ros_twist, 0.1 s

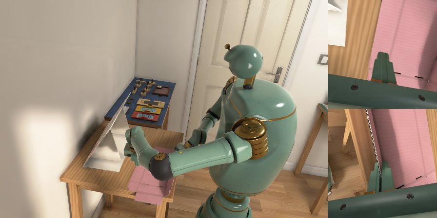R 325 -57 22, 53 36 -77, 83 -3 56, 1. L 499 36 82, -2 -29 -96, -100 3 1, 0. Base. Camera 291 999 910, 10 -88 -46, -98 -15 9

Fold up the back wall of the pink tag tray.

right_twist: {linear: {x: 0.013, y: 0.011, z: 0.002}, angular: {x: -0.03, y: -0.66, z: 0.04}}
right_gripper: {position: 0.000}
left_twist: {linear: {x: 0.127, y: 0.021, z: -0.026}, angular: {x: 0.10, y: -0.01, z: 0.07}}
left_gripper: {position: 0.000}
cmd_vel: {linear: {x: 0.000, y: 0.000}, angular: {z: 0.00}}
